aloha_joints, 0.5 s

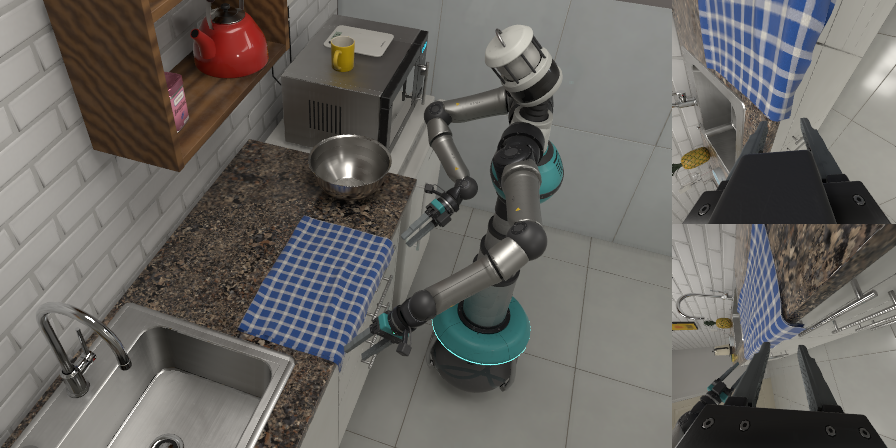R joints 73 -7 -119 116 -3 -72 8, 264 250 931, 54 70 -47, -28 -38 -88, 40. L joints 66 109 -100 80 125 -20 -114, 270 679 941, 60 27 -76, -67 -34 -66, 48. Torso joints 277. Camera 8 1523 2241, 25 -67 -70, -93 -36 0
[1.152, 1.905, -1.748, 1.395, 2.177, -0.351, -1.990, 0.60, 1.277, -0.119, -2.079, 2.018, -0.046, -1.263, 0.141, 0.50, 0.277]

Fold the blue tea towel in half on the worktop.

[0.701, 1.895, -1.138, 1.521, 1.775, -0.671, -1.078, 0.81, 1.305, -0.013, -2.133, 2.066, -0.159, -1.107, 0.150, 0.60, 0.277]
